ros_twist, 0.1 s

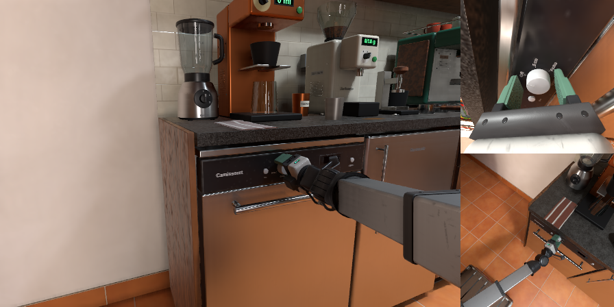R 930 -239 779, 100 0 0, 0 -50 -87, 58. Camera 290 198 988, 91 -37 -21, -38 -93 -1

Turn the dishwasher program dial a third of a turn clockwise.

twist: {linear: {x: 0.000, y: 0.000, z: 0.000}, angular: {x: 0.00, y: 0.00, z: 0.00}}
gripper: {position: 0.051}
